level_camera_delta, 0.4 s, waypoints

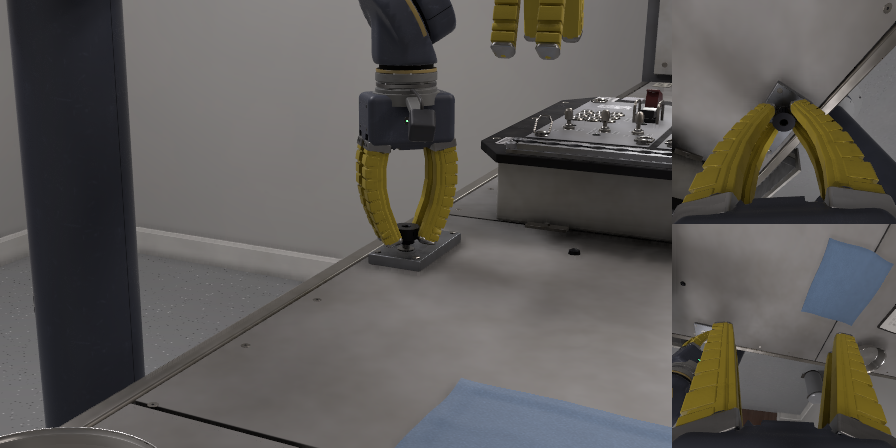R 152 73 735, 0 100 0, -33 0 -94, 110. L 74 297 998, 1 100 -4, -98 1 -20, 18. Camera 1103, 0 27 96, 100 0 0

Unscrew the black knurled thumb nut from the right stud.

L500500500500500500482
